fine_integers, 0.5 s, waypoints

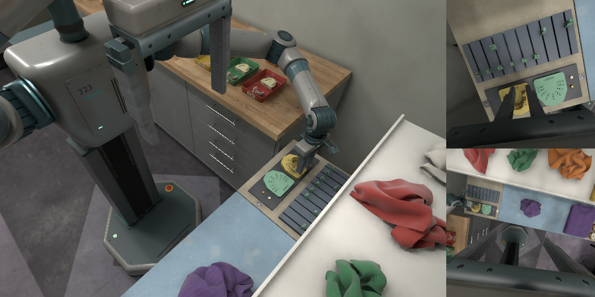R 520 -55 650, 0 0 -100, 0 -100 0, 128. L 593 407 67, 1 0 -100, -22 -98 0, 28. Base. Camera 750 -243 914, -41 48 -77, 76 65 0
51980,-5473,65025,31397,-4,-25,12800,59270,40730,6662,31198,-3482,134,2810,0,0,0

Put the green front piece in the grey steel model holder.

52054,-5461,64996,31412,-13,-18,12800,68438,42722,6909,26222,-17888,1017,2810,-13,-8,-1
